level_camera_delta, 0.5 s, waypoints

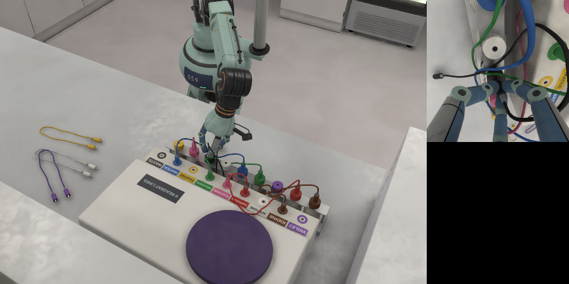R 1 899 879, -24 97 -7, -86 -25 -45, 9, tips 0 -7 146, 10 10 148, -11 13 148. Base. Camera 1027, 1 70 71, 100 -1 0

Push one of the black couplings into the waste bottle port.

R502508501501500500491t500515491i491489494m510487494 B500500500
